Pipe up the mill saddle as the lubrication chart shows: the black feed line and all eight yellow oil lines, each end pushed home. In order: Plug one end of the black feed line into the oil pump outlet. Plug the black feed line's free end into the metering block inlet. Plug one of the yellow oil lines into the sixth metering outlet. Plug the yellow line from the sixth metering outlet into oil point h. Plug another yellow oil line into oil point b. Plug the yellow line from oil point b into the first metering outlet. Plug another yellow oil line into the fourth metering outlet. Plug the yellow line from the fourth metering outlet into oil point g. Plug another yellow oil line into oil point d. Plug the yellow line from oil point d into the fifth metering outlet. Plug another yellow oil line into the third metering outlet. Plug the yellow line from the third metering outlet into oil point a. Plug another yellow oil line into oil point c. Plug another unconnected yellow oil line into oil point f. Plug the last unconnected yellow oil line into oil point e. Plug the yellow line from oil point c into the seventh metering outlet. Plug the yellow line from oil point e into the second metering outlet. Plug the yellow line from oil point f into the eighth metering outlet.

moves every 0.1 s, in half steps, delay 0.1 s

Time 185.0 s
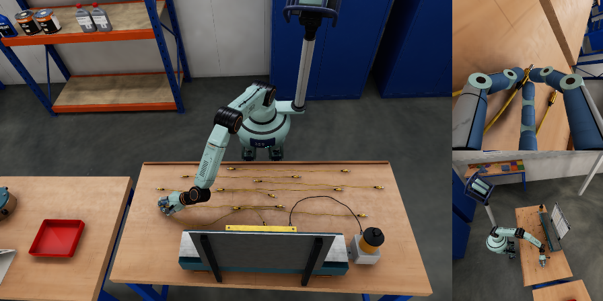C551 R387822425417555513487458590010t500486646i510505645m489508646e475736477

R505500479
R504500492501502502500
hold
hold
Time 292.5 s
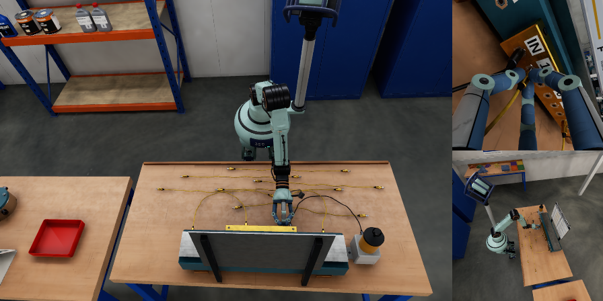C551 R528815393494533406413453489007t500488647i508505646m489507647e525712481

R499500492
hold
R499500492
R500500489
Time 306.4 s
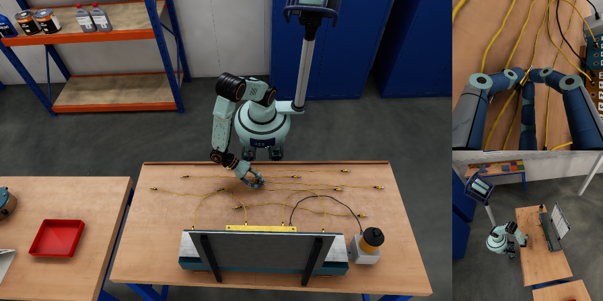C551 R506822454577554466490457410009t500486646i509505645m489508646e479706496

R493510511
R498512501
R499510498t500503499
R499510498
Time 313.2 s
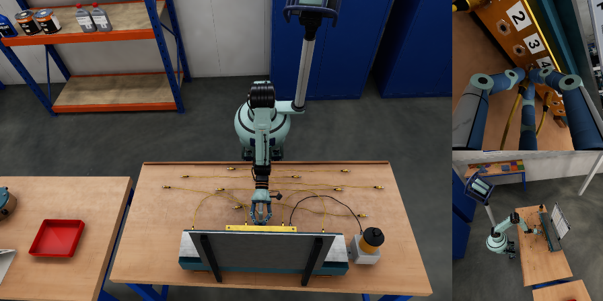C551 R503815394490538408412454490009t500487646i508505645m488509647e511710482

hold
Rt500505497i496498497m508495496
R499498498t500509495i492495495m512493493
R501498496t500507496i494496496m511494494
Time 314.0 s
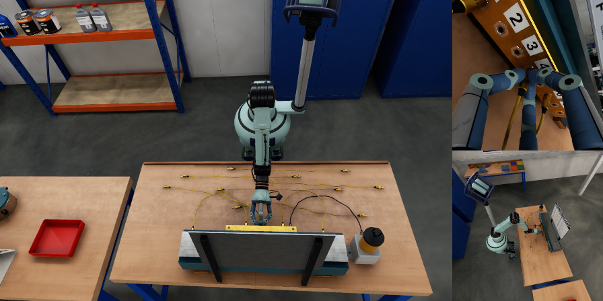C551 R503815393490538408412454490007t500488646i507504644m490509647e511710482

Rm511491493
Ri495497497
R501502496t500509496m509490494
hold
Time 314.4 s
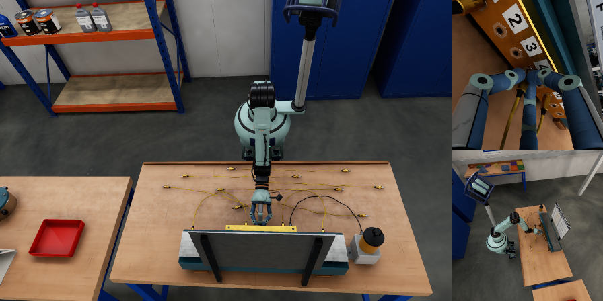C551 R503815393490538408412454490005t500488646i506504643m491509646e511710482

Rt500504498i498499499m504495497
R499500498t500499500i500499500m501500500
R499500504502498499500t500498500i502501500m498501500
R500502513506496500500t500498500i503502500m498501500
R501504521511494500500
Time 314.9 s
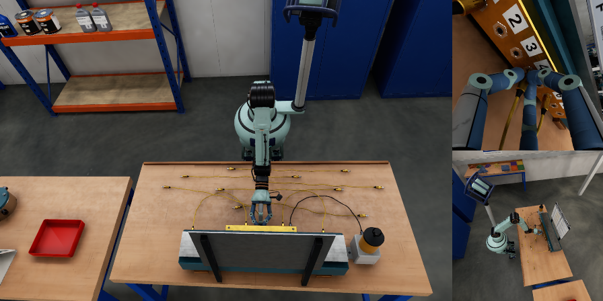C551 R503815393491539408412454490008t500486646i507504643m490510646e511709483

R502504529515494499500i501501500
R503504525510496498500
R502502512504498499500
hold
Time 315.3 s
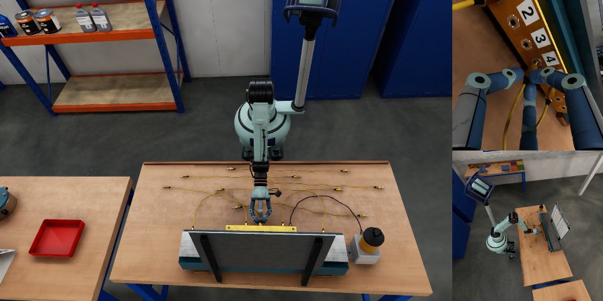C551 R503816398494546411412455483012t500485646i509505643m488511646e510706486

hold
R497500499
R493498498t500504501i506503504m502495501
hold
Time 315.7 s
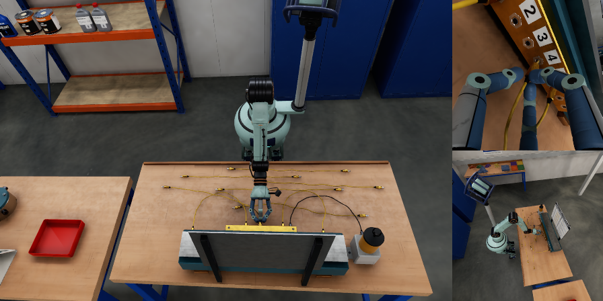C551 R503816399495546412412456482012t500485646i509505643m488511646e510706486

Rt500502501m501496500
Rt500503498i495497498m505496497
Rt500507497i489494496m509495495
Rt500506497i490494496
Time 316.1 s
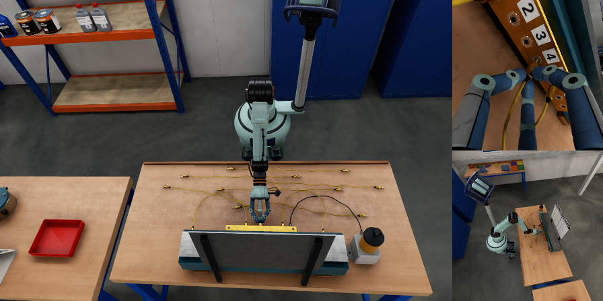C551 R503815399495546412412456482007t500490646i512507646m491505646e510705486

Rt500504498i495497498m505497497
R503498497
R504494494
R504494492
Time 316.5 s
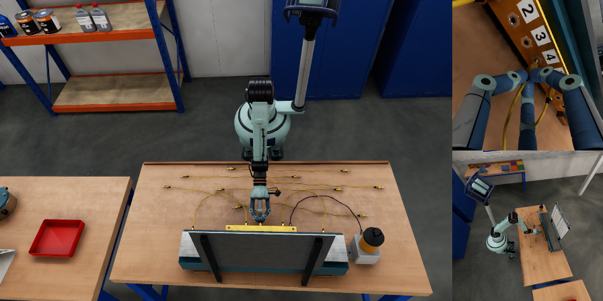C551 R503815398495547412412456482003t500491645i509505645m493504645e510705486

R502498489
R502500487
R500500489i495497498
R500500487
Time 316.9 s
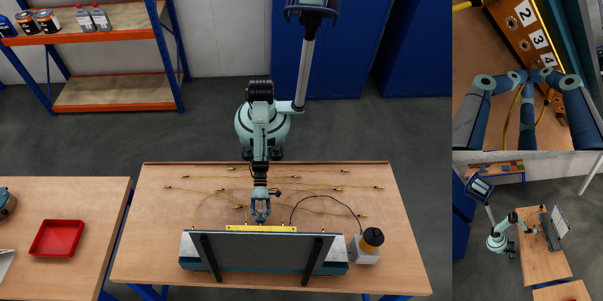C551 R503815397494547412412456482002t500491645i509505645m492504645e510705486

R499500485
R499500481
R499500479
hold
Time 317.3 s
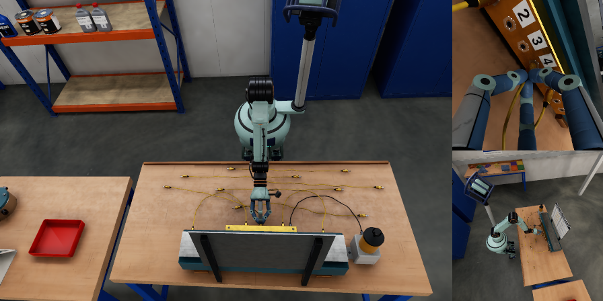C551 R503815396494547412412456482002t500491645i508505645m492503645e510705486

hold
R499500485
R498500484
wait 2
R499500492
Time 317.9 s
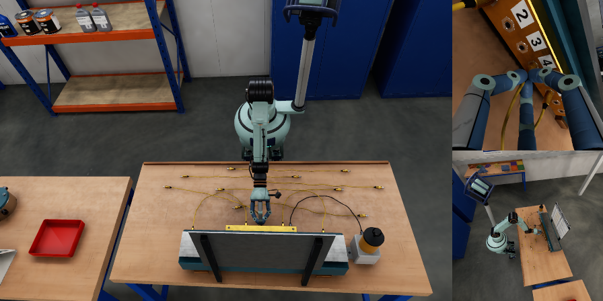C551 R503815396495547412412456482002t500491645i508504645m492502644e510706486

R500500500
R501500502
R500500506
R501498508
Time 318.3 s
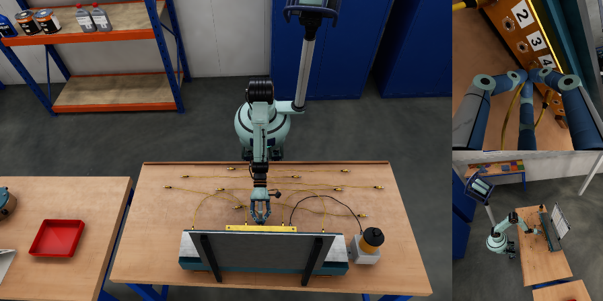C551 R503815396495547412412456482002t500491645i509504645m492503645e510705486

R501500508t500503499
hold
hold
Rt500504498m505497498
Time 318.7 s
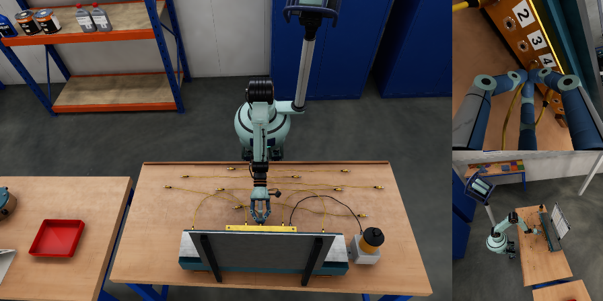C551 R503814397494546411412456482001t500491646i508504645m493504645e510705486

Rt500505498i495497497m506496497
hold
Rt500501498i498499498m502499498
Rt500495500i503502500m496502500
Rt500492501i507504502m492504501
Rt500492501m492504501
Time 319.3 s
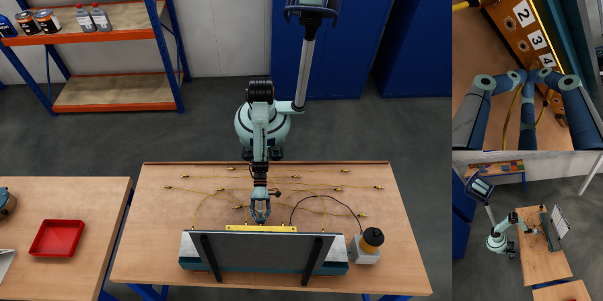C551 R503814397494546411412456482003t500490646i508504644m492505645e510705486

hold
R500498500t500498500m498501500
R501490504i501501500m500501500
R503480508
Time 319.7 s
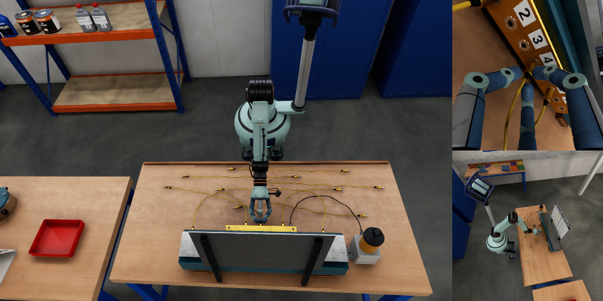C551 R503814397495546412412456482018t500482647i514508647m485508646e510705486

R504472516
R501466521
R484470521503504501500
R465476521503510501500i501500500m499500500
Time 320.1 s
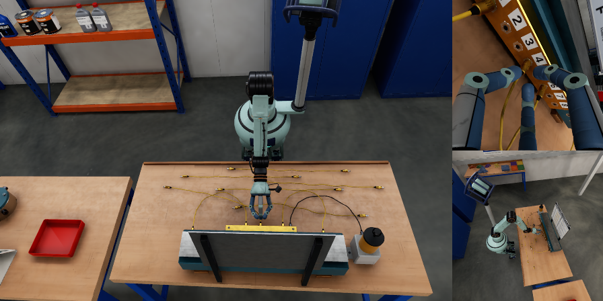C551 R503808401495546412412456482019t500482646i515509647m485509646e511700491

R446474526502518499500
R431468534502522499500t500499500i501501500
R425462540504524499500
R425464540504526499500
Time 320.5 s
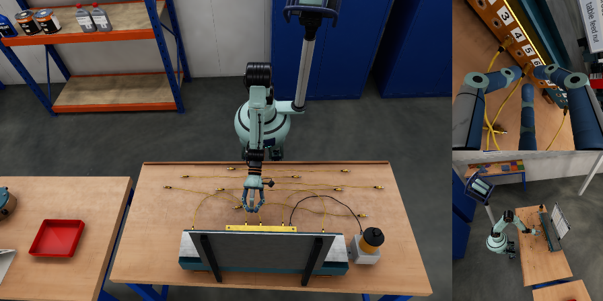C551 R492802407484548414411456492020t500482646i516509647m485509646e509694499

R426472538502528499500
R430484534503530501500
R431494532503534501500
R431502532500536500500
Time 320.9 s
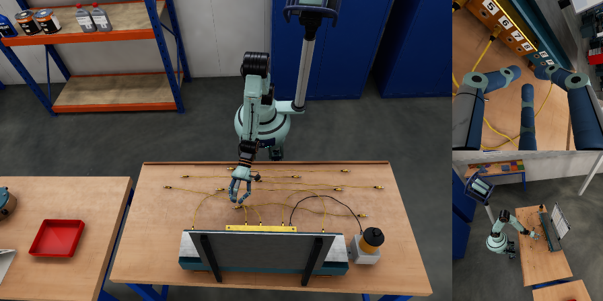C551 R476796415468550419410457509021t500481647i516509647m484509646e507689507

R437502532500536500500
R440500533501536502500
R441498530501536502500
R437498532500536500500
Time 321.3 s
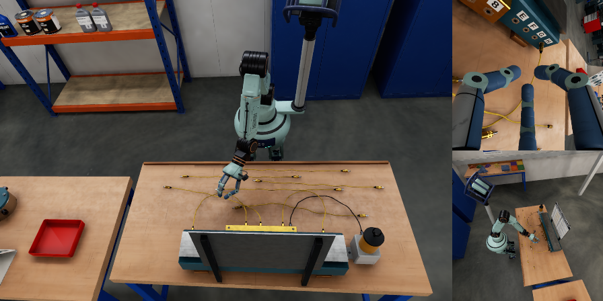C551 R461796423448550430416457532021t500481647i516509647m484509646e506689507

R436500528500536500500
R435500526501536502500
R439502525501536502500
R439504525500534500500
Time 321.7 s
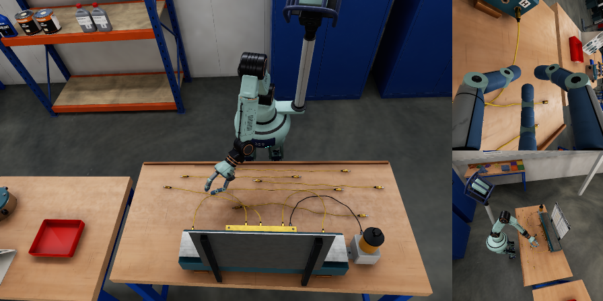C551 R446796430432550447427457553021t500481647i516509647m484509646e504690505

R437506525500534500500
R437512525500536500500
R433520527502536499500
R429524528501534497500
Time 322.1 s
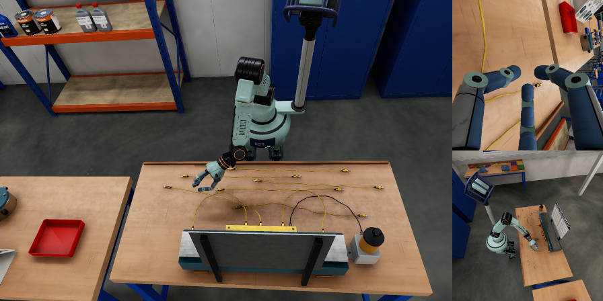C551 R432797436420550466443457570021t500481647i516509647m484509646e500693501

R430526530501534497500
R431528532501536497500
R429528528501534497500
R431528525499532498500
